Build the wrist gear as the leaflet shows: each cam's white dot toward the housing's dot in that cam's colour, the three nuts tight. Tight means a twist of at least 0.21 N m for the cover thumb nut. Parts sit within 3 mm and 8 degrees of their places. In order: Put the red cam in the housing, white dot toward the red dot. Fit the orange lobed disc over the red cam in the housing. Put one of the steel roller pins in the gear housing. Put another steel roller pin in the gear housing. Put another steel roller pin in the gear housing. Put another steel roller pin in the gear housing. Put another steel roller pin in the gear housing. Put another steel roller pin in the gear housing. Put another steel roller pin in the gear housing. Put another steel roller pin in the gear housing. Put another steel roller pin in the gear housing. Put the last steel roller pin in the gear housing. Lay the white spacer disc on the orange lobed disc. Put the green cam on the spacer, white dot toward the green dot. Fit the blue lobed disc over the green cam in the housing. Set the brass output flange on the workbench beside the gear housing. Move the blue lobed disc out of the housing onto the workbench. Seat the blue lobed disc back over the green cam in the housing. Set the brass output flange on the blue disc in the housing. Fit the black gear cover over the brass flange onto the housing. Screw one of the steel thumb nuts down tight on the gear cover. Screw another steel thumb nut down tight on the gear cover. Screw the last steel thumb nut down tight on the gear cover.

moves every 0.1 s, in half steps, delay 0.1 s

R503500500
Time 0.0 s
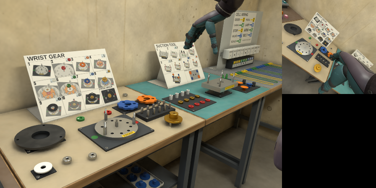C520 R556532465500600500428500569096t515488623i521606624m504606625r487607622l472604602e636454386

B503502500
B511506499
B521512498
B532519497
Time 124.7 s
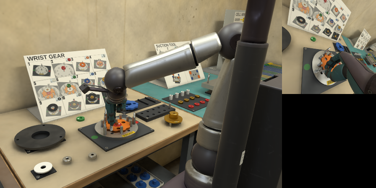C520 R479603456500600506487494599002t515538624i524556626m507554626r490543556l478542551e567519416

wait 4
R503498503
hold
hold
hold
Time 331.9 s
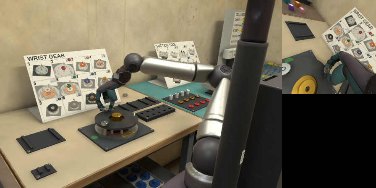C520 R469603485500600500406500535018t513529624i523563626m507561624r489542556l478542551e584561481

hold
hold
Rt514539481i497478490
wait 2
R499496496500506500500
R499496496500508500500
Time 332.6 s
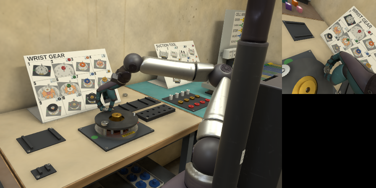C520 R469603485500600500407500537018t513529624i523563625m507561624r489542556l478542551e583560480

R499496496500510500500
R499496496500510500500
hold
R499496496500506500500t515539481m498486493
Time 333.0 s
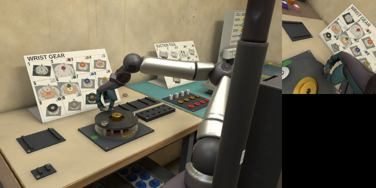C520 R469603485500600500409500541018t513529624i524563625m507561624r489542556l478542551e583558479

hold
hold
hold
R499496496500504500500t516539480m500488494
R499496496500508500500
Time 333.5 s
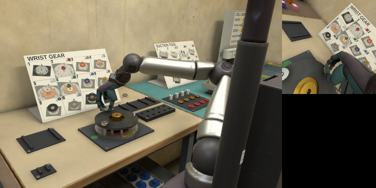C520 R469603485500600500410500543017t513529624i524563625m505560624r489542556l478542551e583558479

R499496496500510500500
R499496496501512501500
Re496494496
hold
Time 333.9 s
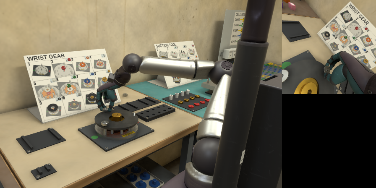C520 R469603485500600500411500546017t514529624i524563625m505560624r489542556l478542551e583556477

hold
hold
R500498497500500500500
Ri496476490m500488495
hold
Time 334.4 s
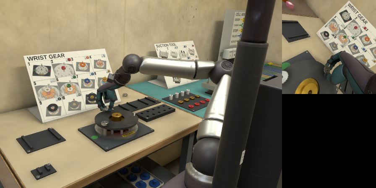C520 R469603485500600501412500548017t514529624i524563625m505560624r489542556l478542551e583556478

R500498497
R501498499500500500500
hold
Rt510537481m500497499
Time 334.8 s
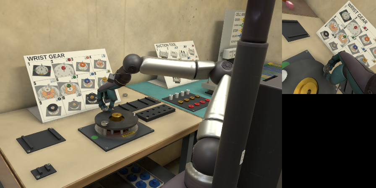C520 R470603486500600501412500548014t518530624i519565626m505555622r489542556l478542551e584557478

hold
Rt508536483m501500500
R493498490t504518494i501488496m500500499
R492496489499502501500t500499500i499500500
R490496487497504500500t500498500i499502500m500502500
R492496489t501496500i499504500m500504500
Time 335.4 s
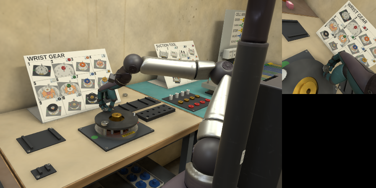C520 R470603486500600501412500548016t518529624i519566626m505554622r489542556l478542551e584557478

Rt501490500i501512500m500517502r500499502l500499502
Rt499490500i502510500m501522503r500499504l500499503
R497498491i502504500m502522503r501497505l501498506
Rt497498500i504499499m501508501r500499506l501499504
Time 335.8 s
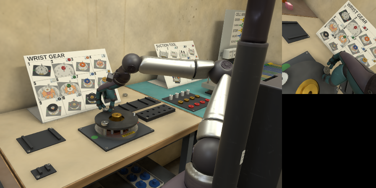C520 R468602485500600500413500549037t518520624i519575626m505568624r490542558l478541552e582556477

Rt498501500i503498500m500500501r500500504l500500502
Rt499502500m500496500r500501503l500500502
Ri501500500r500500502
R501498499m500499500r500500502
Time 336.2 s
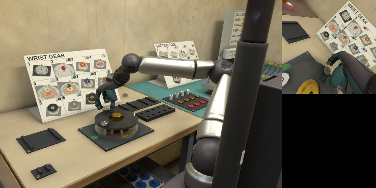C520 R468602485500600500413500549042t515518624i523574626m506576625r490541564l478540556e582556477

Rl500500501
R501496499r500500501
Rl501500501
hold
hold
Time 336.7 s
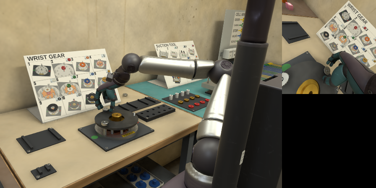C520 R468602485500600500413500549041t515519624i523574625m506575625r490540566l478540558e582556477

R501480499l500499501
R501462504
R508456531501504501500
R516462565501506501500e507508504
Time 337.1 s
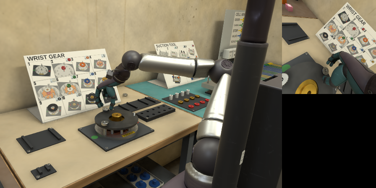C520 R468598485500600500413500549041t515519624i523574625m506575625r490540566l478539560e582555477

R527476596500510500500e514522511
R537488615500510500500e515530516
R547496622500512500500e520530514
R554498624501512499500e523530512
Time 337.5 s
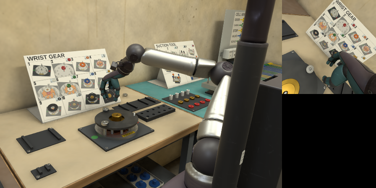C520 R473595501500600500415500553041t515519624i524574625m506575625r490540566l478539560e584557478

R558500625501512499500e520528511
R558500622500512500500e517528511
R558498622501512501500e510526513
R557498624501512501500e503526514
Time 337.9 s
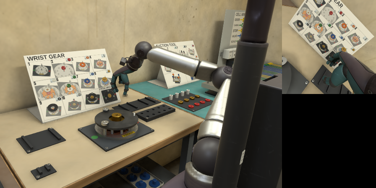C520 R482595522500600500419500559041t515519624i524574625m506575625r490540566l478539560e587562480

R550498625501512499500e491528517
R541498628501512499500e473526524
R526500629501512499500e452524528
R512500632501512501500e432524531
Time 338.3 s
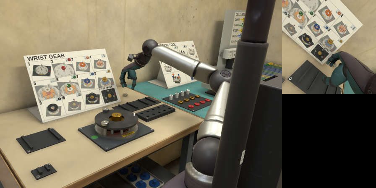C520 R490594543500600500423500564041t515519624i524574625m506575625r490540566l478539560e586567483

R490502630501512501500e405524532
R473506624503512500500e385530532
R464532603501512499500e391534526
R465560576501512499500e418538522
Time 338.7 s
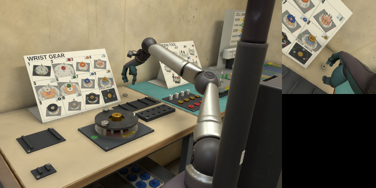C520 R488595565500600499428500569041t515519624i524574625m506575625r490540566l478539560e573571488

R476578546503510500500e462538518
R486576523503508500500e493534513
R493552507
hold
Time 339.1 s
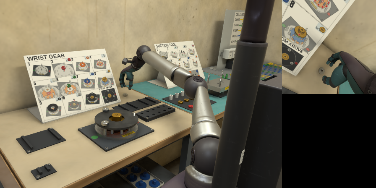C520 R484607573500600500432500573041t515519624i524574625m506575625r490540566l478539560e563577491

R499508499
hold
hold
hold
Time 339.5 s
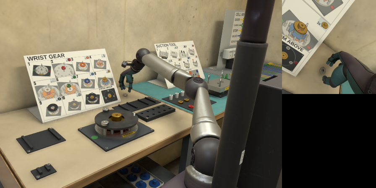C520 R484610573500600500432500574041t515519624i524574625m506575625r490540566l478539560e564578492

R496510499
R492522500
R492534500
R496536499
R500530497
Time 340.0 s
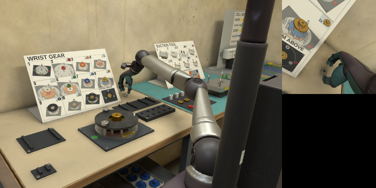C520 R483613574500600500432500574041t515519624i524574625m506575625r490540566l478539560e563580492

R500520497
hold
hold
hold
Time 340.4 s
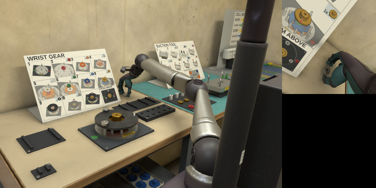C520 R483617574500600500432500574041t515519624i524574625m506575625r490540566l478539560e565581493

hold
R501500499
R501500499500502500500
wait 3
Rt500505500i500495500m500495500
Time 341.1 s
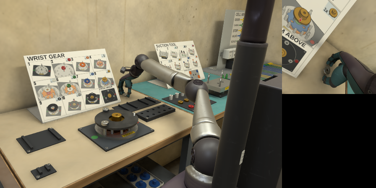C520 R483617574500600500433500574041t515519624i524574625m506575625r490540566l478539560e565581493

hold
Rm500495500
Rt500504500i500495500m500495500
Ri500495500m500495500
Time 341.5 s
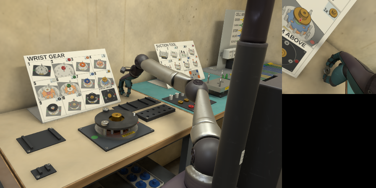C520 R483617574500600500433500574031t515523624i523569625m506569625r490540566l478539560e565581493

Rt499504500m500495500
Rt499504500i500495500m500495500
Rt500499500i500495500m500495500
Rt500499500i501500500m500495500
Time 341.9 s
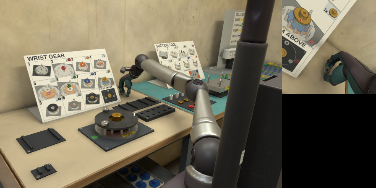C520 R483617574500600500433500574023t515526625i524565626m506564625r490540566l478539560e565581493

Rt501506499i500498499m500498499
R501498496t501514497i499497498m500498498r500500497l501500498
Ri499496499
Rt500509498r500500497l501501497
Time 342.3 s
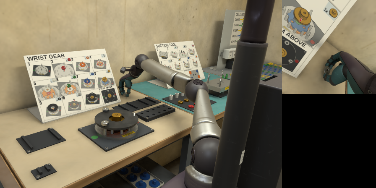C520 R483617574500600500433500574021t515527624i524564625m506563625r490540564l479539559e565581493

Rt500509498i499494499m500496499r500500497l501500497
Rm500495498
R500488497r500500497l500500498
R500470497t501510498i499494498r500500497l500500498
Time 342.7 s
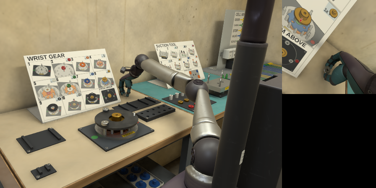C520 R483617574500600500433500574021t515528624i524564626m506563625r490540561l479539555e565581493

R504448487l500500498e497480494
R513428470t501511497r500501497l500501498e513468490
R523428444l500501498e550464482
R535444413t501512497
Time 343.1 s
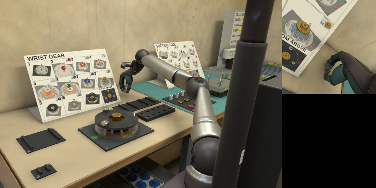C520 R484609571500600500433500574021t515527624i524564625m506563625r490541558l479540553e565578492

R538466387i499494498r500501499l500501499
R538480373t501513497i499493498m500494498l500501499e605456458
R531486366r499501499e595458454
R525488363r499501499l500501499e582460453
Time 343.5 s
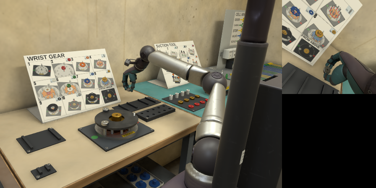C520 R490603554500600501433499574021t515528624i524564625m507563625r490542557l478541551e580570486

R521488362e573460451
R518488362e563458450
R514486360e554460450
R513488362e547460448
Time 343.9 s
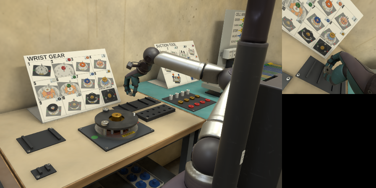C520 R494601531500600501433499574021t515528624i524564625m507563625r490542556l478542551e593563478

R513488362e541462448
R511488363e537462447
R513488362e533464448
R513488362e530468448
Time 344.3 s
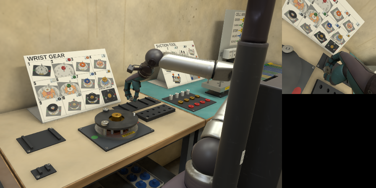C520 R495599509500600501433499574021t515528624i524564625m507563625r490542556l478542551e601557469

R514488369e529472452
R515488379e524478456
R514492397e520484466
R512496418e516490476
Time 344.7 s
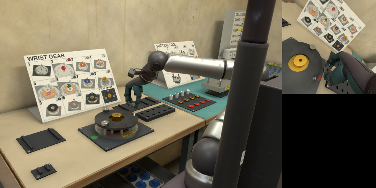C520 R498597488500600501433499574020t515528624i524564625m507562625r490542556l478542551e606552461

R509500444
hold
R502500487
hold
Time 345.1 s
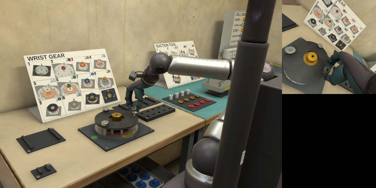C520 R499597479500600500433500574020t515528624i524564625m507562625r490542556l478542551e608550457

hold
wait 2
R504498501499500504500
R506500506499500507500
R506500506499500507500
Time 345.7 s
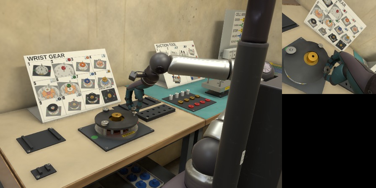C520 R499597479500600500433500574020t515528624i524564625m507562625r490542556l478542551e608550458

R503504503
R500506500
R500508497
R501510499
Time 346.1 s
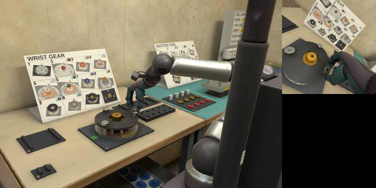C520 R500598479497600499433498574020t515528624i524564625m507562625r490542556l478542551e610552458

R501510499
R501510499
R500510497
R500510497
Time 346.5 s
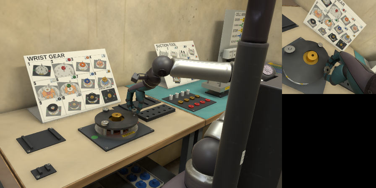C520 R500600479497600499433498574020t515528624i524564625m507562625r490542556l478542551e610552458

R500510500
R500506500
hold
hold
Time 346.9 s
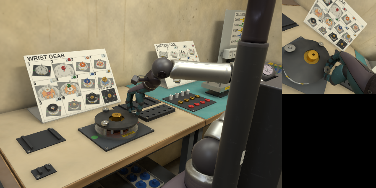C520 R500602479497600499433498574020t515528624i524564625m507562625r490542556l478542551e610553458

R500500497501500496500t501507498i499496499m499497499
R499498496501500493500t500499500i500499500m500499500
Rt500498500i500502500m500502500
R496498493t500496500i500504500m501504500
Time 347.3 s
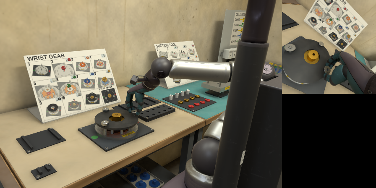C520 R499601479499600500433500574022t515527624i524565625m506563625r490542556l478542551e610552458

R479498479t500496500i500505500m500505500
R466498463t500497500
R481500452
R507500453m500502500r500499502l500499501e506498492
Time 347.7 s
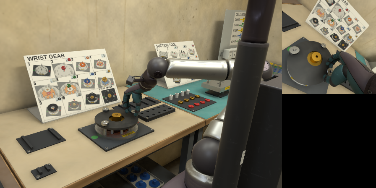C520 R496601476500600500433500574031t515523624i524570625m507568625r490542556l478542551e606549458

R534500489r501497503l501497503e531520495
R545498526r500499506l500499504e544536499
R559500549t500501500r500499505l501499503e555546496
R567500557m498494498e557550492
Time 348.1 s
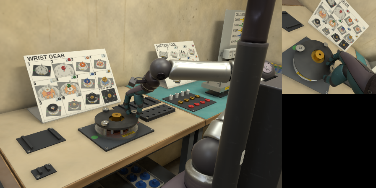C520 R499601474499600500432499573037t515523624i524570625m509579627r490540560l478540554e609550457

R526502561m497488497r500500502l500500502e515524507
R475502561i497490499r500500502l500500502e467494527
R446500531i498491499m500499500e443474528
R445500492i499498500r500500502l501500502e446468517
